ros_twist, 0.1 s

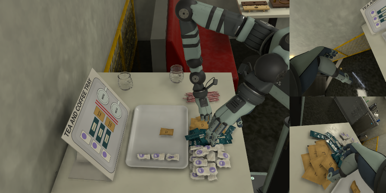R 256 -256 61, -9 -10 -99, 24 96 -12, 36, tips 13 6 94, 13 72 95, 5 37 62, -8 34 55. L 471 117 456, 0 0 -100, -100 0 0, 81, tips 13 10 103, 18 -89 104, 3 -89 105, -11 -90 102. Base. Camera 842 529 1065, -27 -70 -66, -91 41 -7

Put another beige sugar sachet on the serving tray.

right_twist: {linear: {x: -0.007, y: 0.003, z: -0.068}, angular: {x: 0.00, y: 0.00, z: 0.00}}
right_gripper: {position: 0.036}
right_thumb: {thumb_x: 0.000, thumb_y: 0.000, thumb_z: 0.000}
right_index: {index_x: 0.000, index_y: 0.000, index_z: 0.000}
right_middle: {middle_x: 0.000, middle_y: 0.000, middle_z: 0.000}
right_ring: {ring_x: 0.000, ring_y: 0.000, ring_z: 0.000}
left_twist: {linear: {x: 0.001, y: -0.004, z: 0.000}, angular: {x: 0.00, y: 0.00, z: 0.00}}
left_gripper: {position: 0.081}
left_thumb: {thumb_x: 0.000, thumb_y: 0.000, thumb_z: 0.000}
left_index: {index_x: 0.000, index_y: 0.000, index_z: 0.000}
left_middle: {middle_x: 0.000, middle_y: 0.000, middle_z: 0.000}
left_ring: {ring_x: 0.000, ring_y: 0.000, ring_z: 0.000}
cmd_vel: {linear: {x: 0.000, y: 0.000}, angular: {z: 0.00}}
